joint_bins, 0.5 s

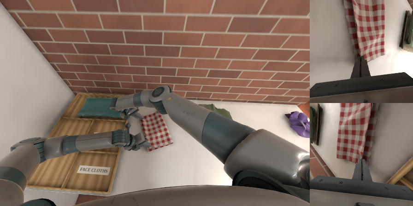R joints 69 -18 -119 45 74 -88 -118, 604 43 825, 9 -53 -85, -16 83 -53, 3. L joints 42 37 -91 120 37 -52 98, 386 5 825, 10 -53 -85, 15 -83 53, 3. Torso joints 858. Base. Head -7 51. Camera 132 -6 1577, 63 -7 -78, -11 -99 0

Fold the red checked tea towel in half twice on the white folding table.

131 130 135 134 130 131 129 63 133 130 127 135 132 113 131 63 128 128 128 128 128 128
